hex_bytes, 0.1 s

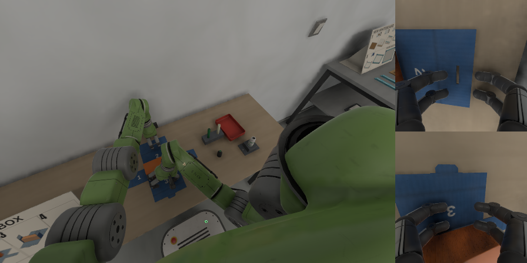R -167 739 214, -30 94 -15, -85 -34 -40, 43, tips 19 -30 131, 18 29 131, -18 30 131, -18 -30 130. L -242 746 433, 6 99 -12, -43 14 89, 44, tips 18 30 131, 18 -30 131, -18 -30 131, -18 30 131. Base. Camera 752, 0 83 56, 100 0 0

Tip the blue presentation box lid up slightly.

8037FC814800800800A728008008008008008008008008008008008007FD7FC817800800800A70800800800800800800800800800800800800800800800
